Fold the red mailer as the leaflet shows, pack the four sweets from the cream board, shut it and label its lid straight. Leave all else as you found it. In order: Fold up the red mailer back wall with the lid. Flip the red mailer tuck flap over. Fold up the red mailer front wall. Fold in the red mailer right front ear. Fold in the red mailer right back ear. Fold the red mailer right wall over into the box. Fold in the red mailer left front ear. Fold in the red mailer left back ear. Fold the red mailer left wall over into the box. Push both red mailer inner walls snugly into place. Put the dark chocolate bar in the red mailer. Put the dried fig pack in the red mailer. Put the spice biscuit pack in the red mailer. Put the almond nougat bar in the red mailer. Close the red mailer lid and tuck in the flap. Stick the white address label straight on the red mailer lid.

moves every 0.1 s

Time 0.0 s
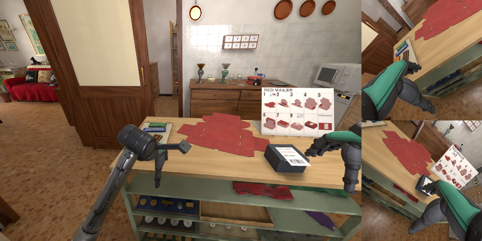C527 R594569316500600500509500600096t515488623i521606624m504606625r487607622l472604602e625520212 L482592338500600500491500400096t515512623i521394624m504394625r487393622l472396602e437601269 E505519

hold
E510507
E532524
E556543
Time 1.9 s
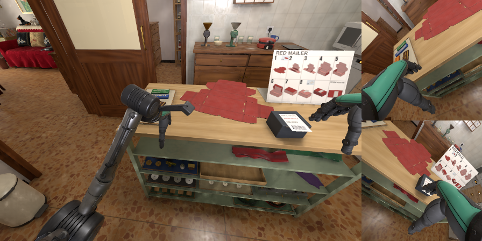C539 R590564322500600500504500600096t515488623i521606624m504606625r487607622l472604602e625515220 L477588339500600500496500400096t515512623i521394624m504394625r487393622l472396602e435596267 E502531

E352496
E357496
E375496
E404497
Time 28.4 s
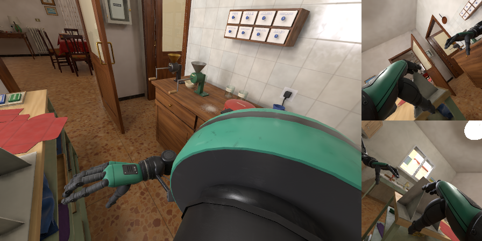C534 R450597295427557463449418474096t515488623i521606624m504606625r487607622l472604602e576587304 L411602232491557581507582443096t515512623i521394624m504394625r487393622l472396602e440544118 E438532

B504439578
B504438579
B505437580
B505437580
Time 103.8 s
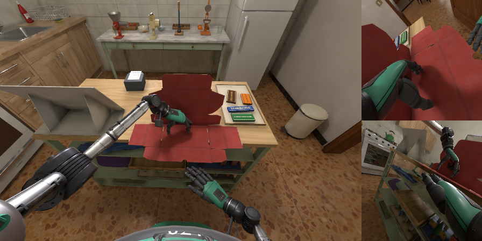C547 R516666297448581527450445567029t555604574i527643597m504653602r482645598l460622585e569598198 L497637358500600500402500481080t515501624i524406626m506406625r490460566l478461560e432584285 E502545

R484503521e496509520 L501508500
R486500521e502507519 L500509500
R489499518e507505519 L500507500
R494499511e506503511 L500504500
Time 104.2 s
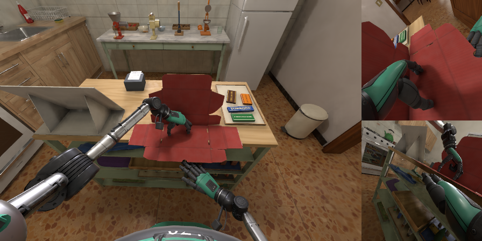C547 R511666305448581527450445567029t555604574i527643597m504653602r482645598l460622585e569602207 L498639359501600500402501481080t515501624i524406626m507407625r490460566l478461560e433584285 E502545

Re502501504
hold
Lm500498501
hold
Lt500499501m499497501
hold
R501500501
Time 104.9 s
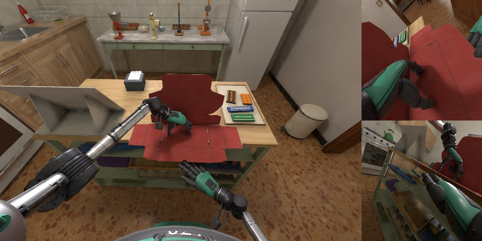C547 R511666305448581527450445567029t555604574i527643597m504653602r482645598l460622585e570602208 L498639359501600500402501481079t515501625i524406626m506407625r490460566l478461560e433584285 E502545

hold
Lm500497501
Lm500496501
Lt500501500m500498501
L499506500t500496500i500502500m500501500r500500499l501500499
L499508500t500491501i500504501m500504500r500500497l501500497
L499511500t500488501i500505501m500505500
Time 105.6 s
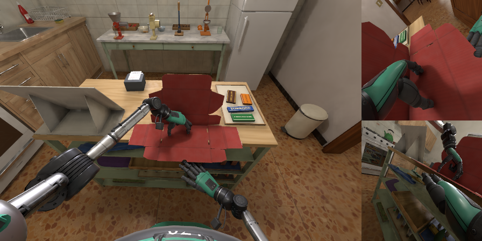C547 R511666306448581528450445567029t555604574i527643597m504653602r482645598l460622585e570602208 L498639359501600501402501481078t515501625i524408626m507407625r490460564l479461558e433584285 E502545

L499512499t500490501i500503500m500504500r500500497l501500497
L498513499t500491501r500500497l501500497
Lt500492501i500502500m500502501r500500497
Lt500493500i500501500m500501500r500500497l500500498
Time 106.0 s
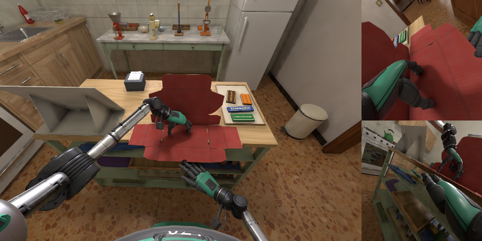C547 R511666306448581528450445567029t555604574i527643597m504653602r482645598l460622585e570602208 L498639359501600501402501481078t515502625i524408626m507409625r490460560l479461554e433584285 E502545

L498513499t500495500m499500500r500499498l500499498
Li499500500m499499501l500499499
R500496501 L498514499t500496501i500499500r499499501l500499501
R501489501 Lm500498501r499499502l500500502
R501484502 L498515499t500497501r500500503l500501503
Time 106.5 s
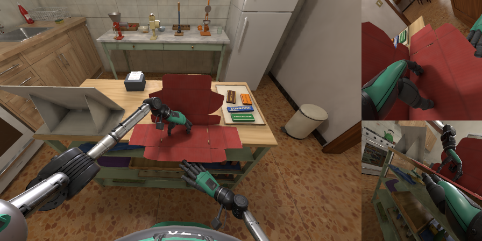C547 R511664306448581528450445567029t555604574i527643597m504653602r482645598l460622585e571601208 L498639360501600501402501481078t515502624i524408626m507409625r490459560l479460554e433584286 E502545

R500482503 Lt500497500r500500503
R500481504500501499500 Li500498500l500501502
R502479506501501496500m501502498
R503476508500501492500 Lr500500501
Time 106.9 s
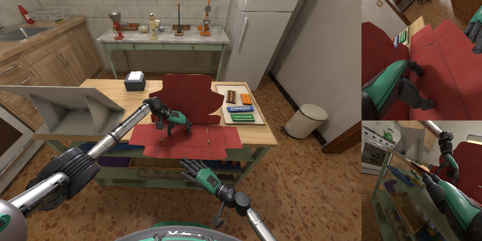C547 R512656306451583528448447567028t555604574i527643597m505650605r482644599l460622585e577599207 L498639360501600501402501481078t515502624i524408626m507409625r490459563l478461557e433584286 E502545

R503473509498501490500m500504496r500499500 Ll501500501
R503472510496502488500m500505495r501501499 Lt500498501r500500501
R504473510495502485500m500505494r501503497l501501499
R507475512495502483500r501504495
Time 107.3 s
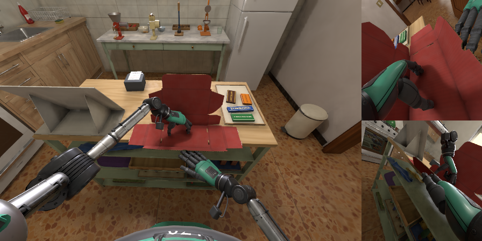C547 R513646309468592523441461571029t555604574i527643597m505654602r483641602l460620588e576599206 L498639360501600501402501481078t515502624i524409626m507409625r490459564l479461558e433584286 E502545

R509477516496502483500
R509480520496501485500r499504495
R509483522495500487500m500502498r497507492l498503496
R508486524494500488500m500501498r496507492l497504496e502508536
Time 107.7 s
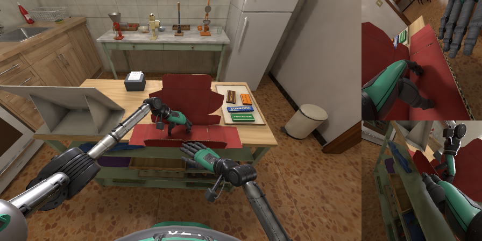C547 R518638315489598516436481574029t555604574i527643597m505653603r486641601l462621587e569603213 L498639360501600501402501480078t515502625i524408626m507409625r490459564l479461558e433584286 E502545

R507488526493500489500m500502498r495507491e506506542 Lr500500501
R507492525493500491500m500500499r494506492
R504496523492500492500m500499500
R502500521491500493500m500499501r493504495e496501538
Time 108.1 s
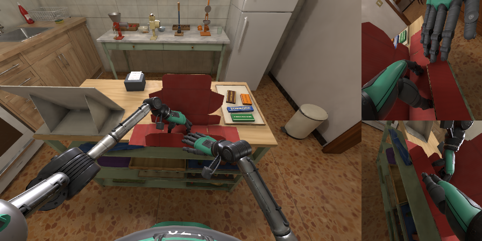C547 R521634324503600507434497575029t555604574i527643597m505653602r484648593l459624584e569605230 L498639360501600501402501480078t515502625i524408626m507409625r490459565l479461558e433584286 E502545

R501502520490500493500r494503497e501497541
R501503516491501494500m499500501e504496533
Rm499500500r502496506
R500504503497500498500m496501499r503494508
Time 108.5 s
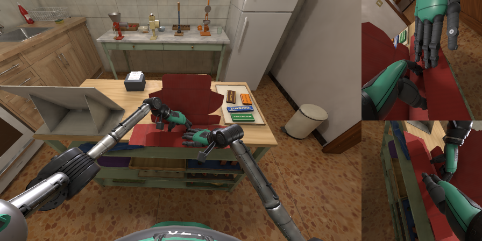C547 R521633329510599498434508575029t555604574i527643597m508653603r479650591l459624584e571604242 L498639360501600501402501480078t515502625i524408626m506409625r490459565l479461558e433584286 E502545

Rm495501498r503495506
Rm495500499 L498515499499500501500
R500505503m494501499r502498503
Rm494501500r502498503
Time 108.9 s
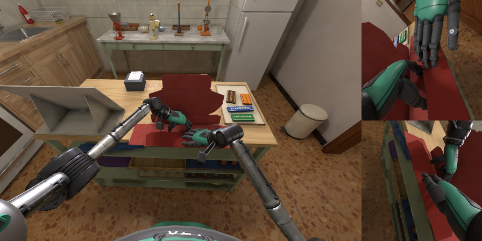C547 R521633329510599498434508575029t555604574i527643597m507652603r481646595l459624584e571604242 L498639360501600501402501480078t515502625i524408626m506409625r490459565l479461558e433584286 E502545

R500507503m493501499r503497503
R500509504m493502498r503498502
R500510504m493497503r503497503 L498516499
R501511503m492502497r503497504
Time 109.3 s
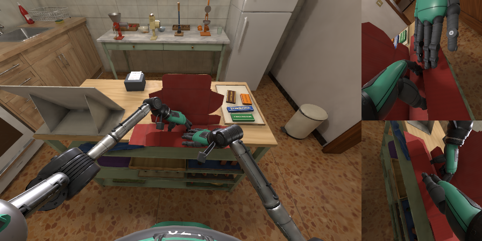C547 R521634329510599499434507574029t555604574i527643597m507652604r482646596l459624584e571604242 L498639360501600501402501480078t515502625i524408626m506409625r490459565l479461558e433584286 E502545

R501511503m492502496
R501512503
Rm492502496r503496505
R501512503m491502495
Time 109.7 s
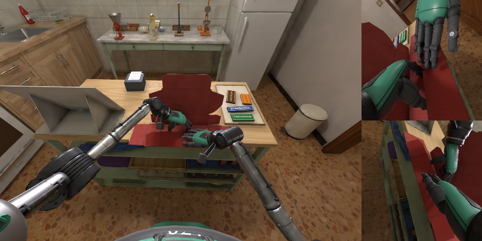C547 R521635330509600501433506574029t555604574i527643597m506653603r482646596l459624584e571604241 L498639360501600501402501480078t515502625i524408626m506409625r490459565l479461558e433584286 E502545

R501512504m491502495
R501512504m491502495
R501513504m491502495
Rm490502494r503495506
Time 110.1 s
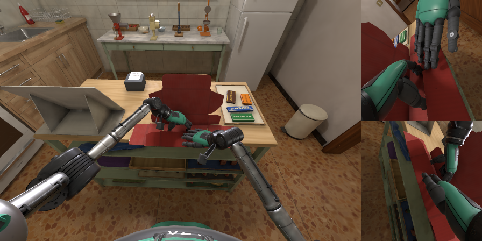C547 R521635330509600502433505574029t555604574i527643597m506653603r482646596l459624584e571604241 L498639360501600501402501480078t515502625i523408626m506409625r490459565l479461558e433584286 E502545

R501513503m490503493
R500513504m490501494r503494506
Rm491502495r503493507
R500511501m496501497
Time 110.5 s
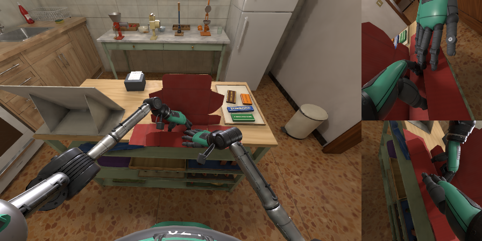C547 R521637330510600500434506575031t555604574i527643597m497656595r481647594l459624584e571604241 L498639360501600501402501480078t516502625i524408626m507409625r490459565l479461558e433584286 E502545

R501510499m497499501
R501512499m498498503r505494507 L497516499
R501513500i499499502m503498505r505491510
R501513500m500497505
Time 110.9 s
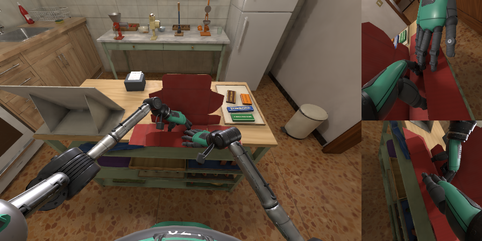C547 R521638331509600500434506575032t555604574i527644596m497657594r481647594l459624584e570604242 L498639360501600501402501480078t515502625i524408626m507409625r490459565l479461558e433584286 E502545

R501514499m501497506r506491511
R501514499m502496506r506490511
R501514499i499499501m503496506r506491510
R501515499m503495507r506489511
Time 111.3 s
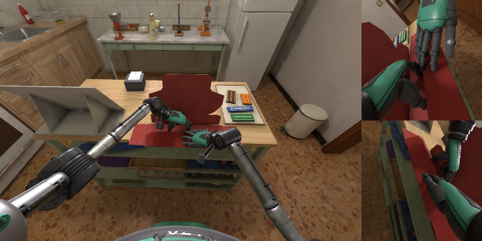C547 R521638332509600502434504575031t555604574i528643597m500657597r481647595l459624584e571604241 L498639360501600501402501480078t515502625i524408626m507409625r490459565l479461558e433584286 E502545

R501516498i498500500m504495507r506490511
Rm505495507
R501516498m505495506r506490511
R501516498i497499501m505494507r507489512
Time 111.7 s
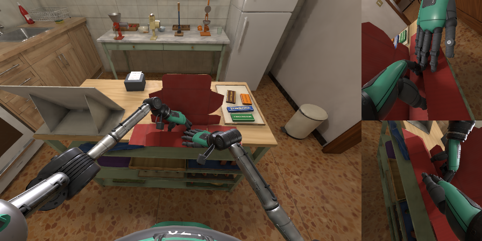C547 R521639332508600502434503575031t555604574i528643597m503657597r482647595l459624584e571604241 L498639360501600501402501480078t515502625i524408626m507409625r490459565l479461558e433584286 E502545

R501516498m504493508r507488512
R501517498i496500500m504494507r506488513
Ri495500500m504494508r506488513
Rr506487513
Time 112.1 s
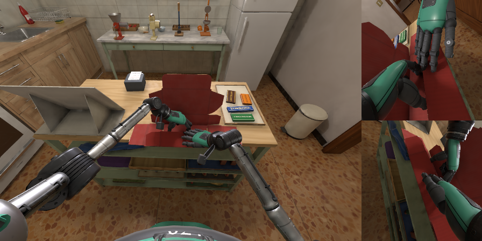C547 R521639332507600503434502575031t555604574i529643597m504656598r482647595l459624584e571604241 L498639360501600501402501480078t515502625i524408626m507409625r490459565l479461558e433584286 E502545

Rm504492509
R501518497i494500500m503490511r506487513
Rr506487513
Ri493501499m503491510
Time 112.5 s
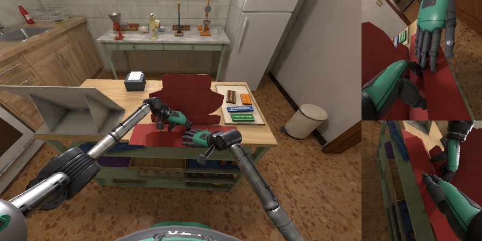C547 R521639332507600504434502575030t555604574i529642598m504655600r482646597l459624584e571604241 L498639360501600501402501480078t515502625i524408626m507409625r490459565l479461558e433584286 E502545

hold
Rm504490511
Ri492502498
Rm504489512r507487513
Ri492502497r507486513
R502519496
R502519496i493501498
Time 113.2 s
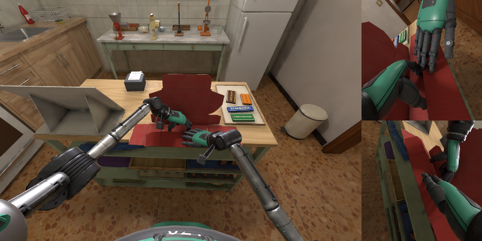C547 R521639333507600504434502575030t555604574i527644596m504655600r482644598l459624584e571604241 L498639360501600501402501480078t515502625i524408626m507408625r490459565l479461558e433584286 E502545

Ri493500499m504489511
hold
Rm504488512
Ri494499501
Ri494500500r506488512
R503520496
Ri494499501
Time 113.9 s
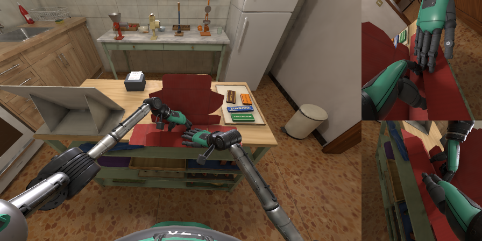C547 R521639333507600504434501575030t555604574i526644595m504654601r482645598l459624584e571604241 L498639360501600501402501480078t515502625i524408626m507408625r490459565l479461558e433584286 E502545

R503519495r507488512
Ri494499502m504488512
hold
Ri494498502r507489511
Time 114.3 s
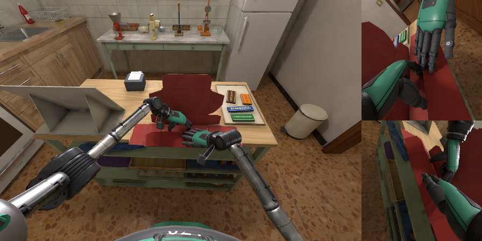C547 R521639333507600504434501575030t555604574i526645596m504654601r482645598l459624584e571604240 L498639360501600501402501480079t515502625i523407626m507409625r490459565l479461558e434584286 E502545

Ri495500500
Rr506489510
Ri495499501r506490510
R502516493r506489511
R502512490491499496500
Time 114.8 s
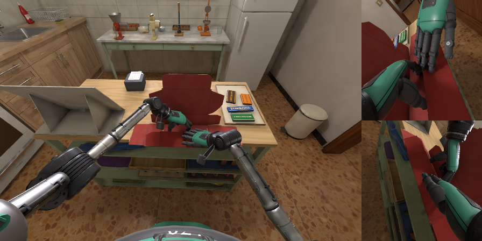C547 R521639332507600504434502575030t555604574i526645595m504654601r482645597l459624584e571604240 L498639360501600501402501480079t516502625i524407626m507409625r490459565l479461558e433584286 E502545

R502508487492499497500m503487513r506489511
R502505485i497498502
R502503485493499497500m504487513
R502502485494498498500i499498502
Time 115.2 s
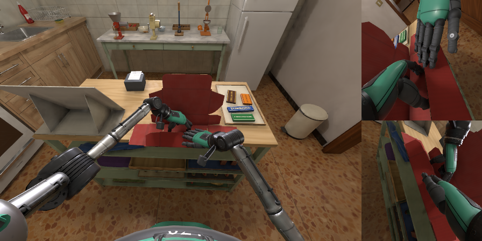C547 R521635329506600503435502576029t555604574i523643597m504653602r483645598l459624584e572604238 L498639360501600501402501480079t516502625i524407626m507409625r490459565l479461558e433584286 E502545

R502505482497498501500i500498501
R502510477501499504500i500499500r504490509
R501514475502499505500i502501499
R499516477502499505500i502502498m500490510
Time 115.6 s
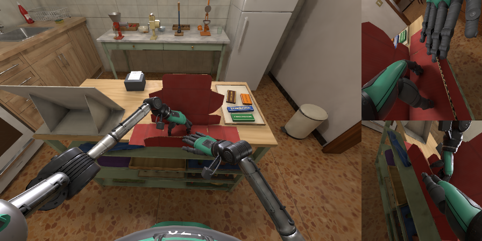C547 R520634321499599511434491575027t555604574i524641599m508652604r486640603l459624584e575604227 L498639360501600501402501480079t516502625i523407626m507408625r490459565l479461558e433584286 E502545

R498517481501500505500i503502498m499490509r501493505
R497517483500501505500i501503497m498491508r500494504
R498514486500501504500r499498501
R499509488i499504496m497493506r499502499
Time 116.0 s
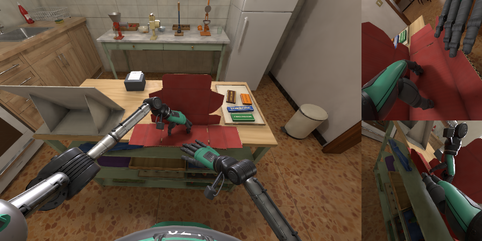C547 R518638314490598517436481574025t555604574i528640600m507648607r486633608l459624584e577602215 L498639360501600501402501480079t516502625i523407626m507409625r490459565l479461558e433584286 E502545

R502504488i499505495m498496504r498504498
R507499487i499505494m498497503r498505497
R517492484i498505494m500498503r497507493
R529485482i499501499m501498502r498507493
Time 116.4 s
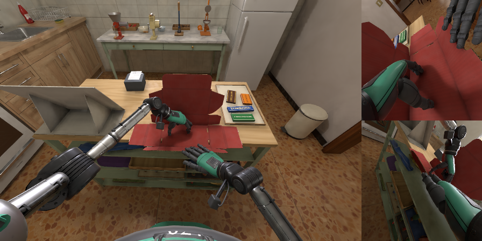C547 R521636307490598516436482575027t555604574i527645595m503648608r484639603l459624584e581599209 L498639360501600501402501480079t516502625i524407626m507409625r490459565l479461558e433584286 E502545

R540481486497500500500i500499502m501498502r499505494e529480483
R548479496496501500500m501503497
R552478503495501499500m500506493r500501499
R553478506495501498500m500506493
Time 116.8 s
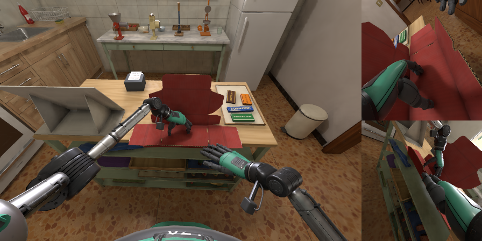C547 R537629304490599513437484576027t555604574i527644597m504648607r483644598l459624584e594590205 L498640360501600501402501480079t516502625i524407626m507409625r490459565l479461558e433584286 E502545

R552480511495503498500
R550483520495506498500e517492512
R543487525496508498500
R532492523497508498500
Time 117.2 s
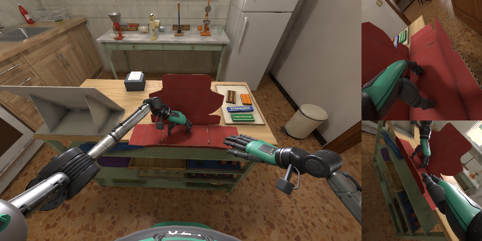C547 R561619310494600507442491581029t555604574i527644597m504653602r483645598l459624584e603585209 L498639360501600501402501480079t516502625i524408626m507409625r490459565l479461558e433584286 E502545

R520496516499505499500
R509499508
hold
R500501503
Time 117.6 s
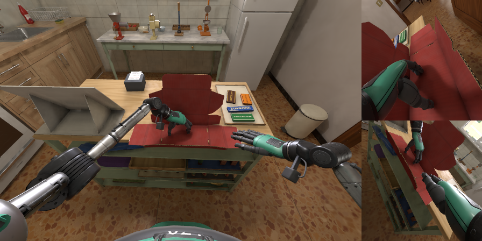C547 R566618313495600506446492584029t555604574i527644597m504653602r483645598l459624584e604585212 L498639360501600501402501480079t516502625i524408626m507409625r490459565l479461558e433584286 E502545

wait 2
R500501502
hold
R500502503
R500502504
hold
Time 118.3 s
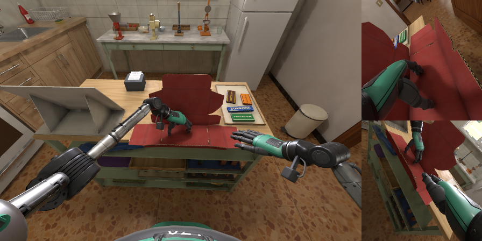C547 R566619314495600506446492584029t555604574i527644597m504653602r483645598l459624584e604585212 L498639360501600501402501480079t516502625i524408626m507409625r490459565l479461558e433584286 E502545

hold
hold
Rt504498501i500498502l500501499
Rt519481511i499490510m501494506r500491508l501500500
Rt522453530i498478520m501480516r502454523l503478516
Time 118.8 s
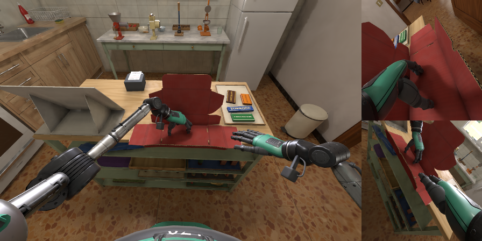C547 R566618314495600506446492584035t567594581i526637604m505649606r483638604l460623585e604585212 L498639360501600501402501480079t516502625i524408626m507409625r490459565l479461558e433584286 E502545

Rt499425543i498469522m502464521r505411505l511437517
Rt456411539i498477515m502463516r507412465l518420486
Rt445430521i499484508r506447450l513443461
Rt460459503m500488502l511479462
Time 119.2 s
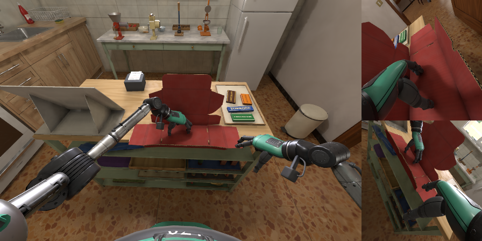C547 R566618314495600506446492584095t530499626i524608623m507609625r490541575l477539570e604585212 L498639360501600501402501480079t516502625i524408626m507409625r490459565l479461558e433584286 E502545

Rt483482497m500496500r500498490l505498485
Rt490493498r500500494l502500494
R494503502502501501500t493507500i500494501m500494500 L498514498
R483508501506503503500t495511501i500489501m500489500l500500498 L498510498
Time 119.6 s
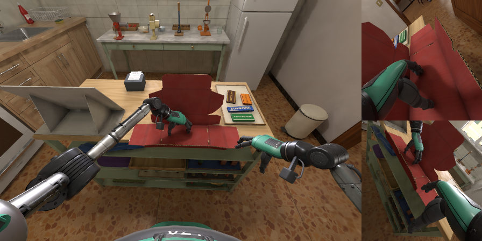C547 R565619314494600508446490584096t517489623i524604625m506605625r490540567l479539560e603586211 L498639360501600501402501480079t516502625i524408626m507409625r490459565l479461558e433584286 E502545

R472514499510505505500t498513501i500488501m500488500 L498506499
R465517498513505506500t500504502i500498501m500499501r500500499 L498502499
R462518497515506507500t501515502i499494501m500495500r500500497l500501498 L498499500502501501500
R461518496516506508500t500496500i500497500m500496500r499500500l500501500 L498497503505503502500t500497500
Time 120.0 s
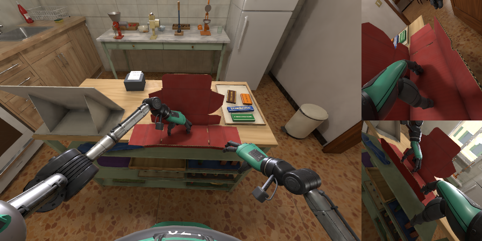C547 R549626313486595529456468584071t516507627i523592627m506594626r490540565l479539559e590591200 L497639359500600503402500482079t516500625i524406626m507407625r490459565l479461558e432584284 E502545

R461518495516506508500t500498497i500499499m500496499r500500501 L499495506507504502500t500495500i500502500m500501500r500500498l500500499
R461518495516506507500t499492498i501501499m500499500l500500501 L499495508509504502500t499501500i500499500m500499500r500500501l500500501
R502499500499500500500t500498499 L500500500500500500500
Rt500506500i500497500m500496500
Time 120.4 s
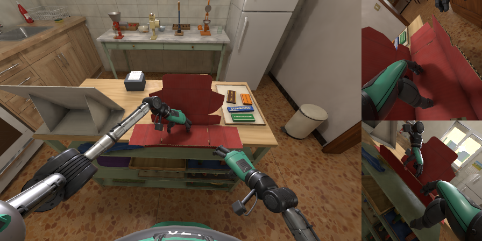C547 R543628313483591538461458582077t515500625i524592625m506592625r490540566l478540560e581592193 L497638361499600507401500484079t515500625i524406626m507406625r490459566l479461559e432584285 E502545

Rt501523500i499489501m500488499r500500497l500500498 Ll500500501
Rt502538496i498481500m499481497l501500497
Rt502538492i499481499m499484497r500500497
Rt499488500i501500499m500504501r500500502l500499502
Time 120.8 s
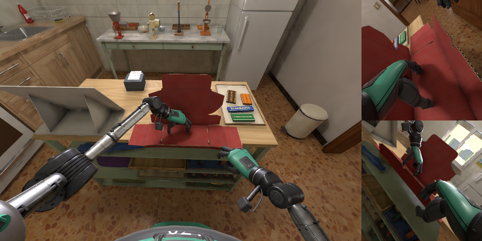C547 R543629312483591537460460582019t517539620i523572625m506573623r490540563l479540557e583592194 L497638360499600507401500484080t515501625i524406626m507406625r490459566l478461560e432584284 E502545

R488505501505501502500t498472503i501513500m501513503r500500502l500500502 L500500501501501500500
R459519502516505507500t499466503i501518500m501517502l500500502e465507489 L501502504505502500500
R433530503525509511500t500483500i500512500r500500501 L500503506509504501500
R438525505521508509500 L498504504508503501500
